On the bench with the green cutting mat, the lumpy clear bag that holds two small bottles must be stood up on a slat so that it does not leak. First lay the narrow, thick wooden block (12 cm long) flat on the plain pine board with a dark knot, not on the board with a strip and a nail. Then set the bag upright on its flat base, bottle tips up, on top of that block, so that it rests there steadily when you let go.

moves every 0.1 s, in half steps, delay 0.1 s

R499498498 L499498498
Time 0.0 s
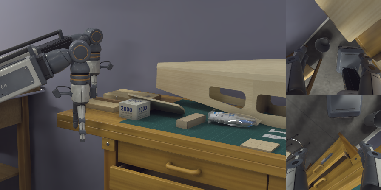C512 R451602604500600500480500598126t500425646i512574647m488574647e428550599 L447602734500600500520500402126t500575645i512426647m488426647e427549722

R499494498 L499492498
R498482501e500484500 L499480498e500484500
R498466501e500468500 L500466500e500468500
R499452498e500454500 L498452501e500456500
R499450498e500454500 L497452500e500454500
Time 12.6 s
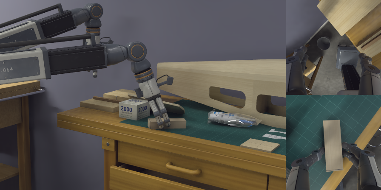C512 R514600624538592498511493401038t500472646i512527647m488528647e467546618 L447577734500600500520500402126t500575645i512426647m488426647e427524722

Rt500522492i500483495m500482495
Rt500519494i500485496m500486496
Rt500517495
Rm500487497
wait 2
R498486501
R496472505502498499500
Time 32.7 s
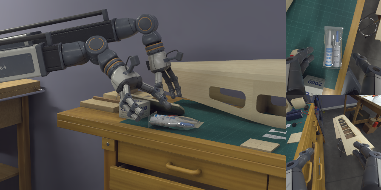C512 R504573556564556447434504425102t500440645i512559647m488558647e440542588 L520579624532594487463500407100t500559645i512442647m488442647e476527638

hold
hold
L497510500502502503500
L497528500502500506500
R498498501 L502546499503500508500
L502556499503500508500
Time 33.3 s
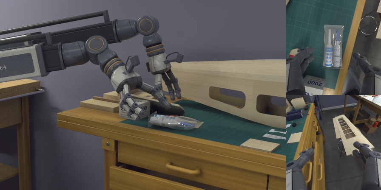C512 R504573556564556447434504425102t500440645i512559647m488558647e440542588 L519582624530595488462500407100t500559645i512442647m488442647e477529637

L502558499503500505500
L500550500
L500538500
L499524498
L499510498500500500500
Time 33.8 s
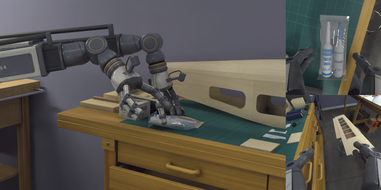C512 R504573556564556447434504425102t500440645i512559647m488558647e440542588 L520597624526596490462500407100t500559645i512442647m488442647e480541636

hold
hold
Lt500494500i500504500m500504500
Lt500486500i500512500m500512500
hold
L498498501t500492500i500512500m500512500
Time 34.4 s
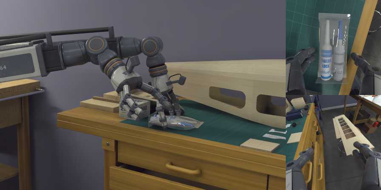C512 R504573556564556447434504425102t500440645i512559647m488558647e440542588 L520598624526596490462500407085t500550646i512448647m488448647e480541636

Lt500497500i500512500m500512500
Lt500498500i500510500m500510500
Lt500505500i500501500m500501500
Lt500496501i500503500m500503500
Lt500488500i500507499m500507499
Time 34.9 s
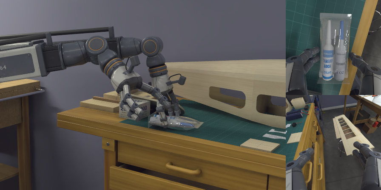C512 R504573556564556447434504425102t500440645i512559647m488558647e440542588 L520598624526596490462500407075t500549646i512458647m488458647e480542636

Lt500484499i500509499m500509499
Lt500482497i500514498m500514498
L497494502t500482498i500515498
L495486506498500497500m500515498
L492476513497500492500
L486464522496500488500t500483498
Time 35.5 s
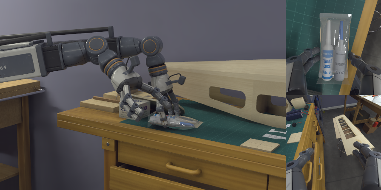C512 R504573556564556447434504425102t500440645i512559647m488558647e440542588 L520597624526596489462500407071t500546645i512458647m488459647e479541636

L482452530494500485500
L478440538491500480500
L476430546489500474500
L470422558488500469500
L467420565487500468500
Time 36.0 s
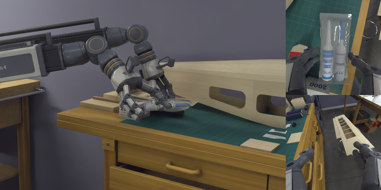C512 R504573556564556447434504425102t500440645i512559647m488558647e440542588 L516584633542589483462500407071t500546645i512458647m488459647e466534647

L465430576486500466500
L465444586486500463500
L466462597486500463500
L468476603486500463500
L468488608485500464500
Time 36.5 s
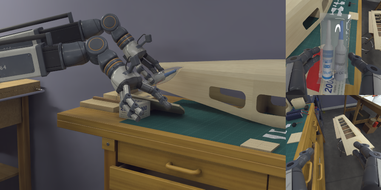C512 R504573556564556447434504425102t500440645i512559647m488558647e440542588 L507567657569566472462501407071t500546645i512458646m488459646e438533675

L468492611485500464500
L465498610486500463500
L464502609486500463500
L464504609486500466500
L465504607486500466500
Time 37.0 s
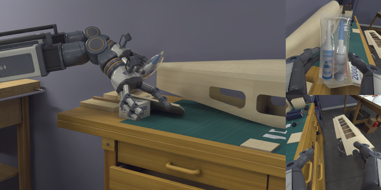C512 R504573556564556447434504425102t500440645i512559647m488558647e440542588 L499566686587536465462501407071t500546645i512458646m488459646e421548701

L465506603486500463500
L464508599485500462500
L463510594485500462500
L465510593486500463500
L467512589486500466500
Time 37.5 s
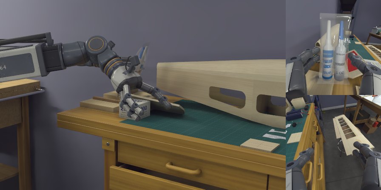C512 R504573557564556447434504425102t500440645i512559647m488558647e440542588 L490568712593501463463501407071t500546645i512459646m488459646e412567723

L473516583487500468500
L475520569490500472500
L479520554492500479500
L484520533494500487500
L492518516497500492500
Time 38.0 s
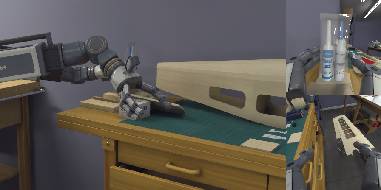C512 R504573557564556447434504425102t500440645i512559647m488558647e440542588 L484572730590476464463502407071t500546645i512459646m488459646e411581736

L496510505
hold
hold
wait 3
L499496496
hold
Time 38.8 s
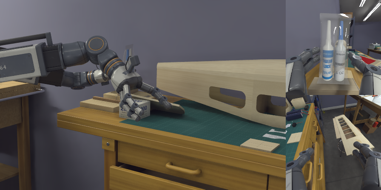C512 R504573557564556447434504425102t500440645i512559647m488558647e440542588 L483575733589473464463502407071t500546645i512459646m488459646e411585738

hold
L499498498
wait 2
L497500500
L497504500
L497506500498500501500
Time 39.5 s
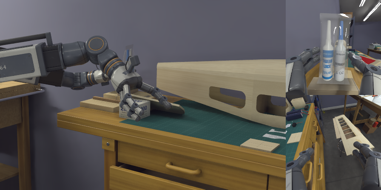C512 R504573557564556447434504425102t500440645i512559647m488558647e440542588 L483576732589473464463502407071t500546645i512459646m488459646e411585737

L497504500
L497504500500502500500
L497506500
L497506500
L497506500
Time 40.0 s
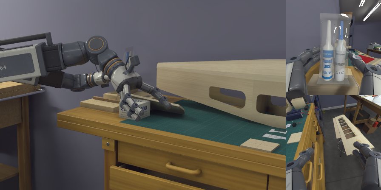C512 R504573557564556447434504425102t500440645i512559647m488558647e440542588 L482578732589473463462501407071t500546645i512459646m488459646e411587738

L497504500
L499496498
hold
hold
hold
hold
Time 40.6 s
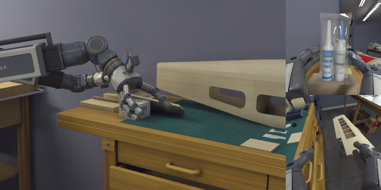C512 R504573557564556447434504425102t500440645i512559647m488558647e440542588 L482578732589473463462501407071t500546645i512459646m488459646e411587738

hold
Lt500485499i500513499m500512499
L498498501t500493500i500506500m500506500
Lt500501500i500499500m500499500
Lt500502500i500498500m500498500
Lt500503500i500497500m500497500
Lt500503500i500496500m500496500
Lt500509500i500490500m500489500
Lt500517500i500482500m500482500
Li500481500m500481500
Lt500509500
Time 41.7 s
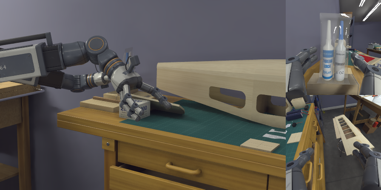C512 R504573557564556447434504425102t500440645i512559647m488558647e440542588 L482578732589473463462501407093t500557646i512447647m488447647e411588738

Lt500504500
hold
hold
hold
hold
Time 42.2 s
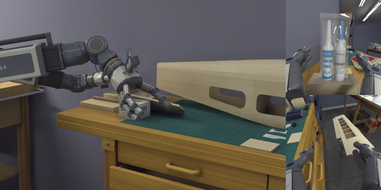C512 R504573557564556447434504425102t500440645i512559647m488558647e440542588 L482578732589473463462501407116t500567646i512434647m488435647e411588738

hold
hold
L488496504
L474496508
L453492516
L434488524
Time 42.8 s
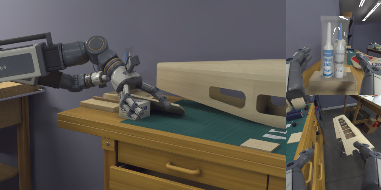C512 R504573557564556447434504425102t500440645i512559647m488558647e440542588 L479578733589473463462501407116t500568646i512434647m488435647e408587738

L430482525
L440480523
L457482515
L472486512
L483490507
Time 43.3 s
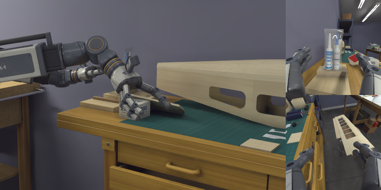C512 R504573557564556447434504425102t500440645i512559647m488558647e440542588 L464574739589473463462501407116t500568646i512434647m488435647e395584742

hold
hold
hold
hold
hold
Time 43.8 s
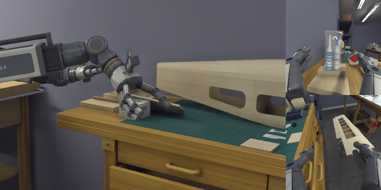C512 R504573557564556447434504425102t500440645i512559647m488558647e440542588 L463574740589473463462501407116t500568646i512434647m488435647e394583743

hold
hold
hold
hold
hold
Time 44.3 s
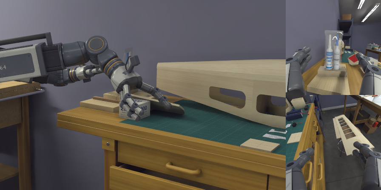C512 R504573557564556447434504425102t500440645i512559647m488558647e440542588 L463574740589473463462501407116t500568646i512434647m488435647e394583743

done
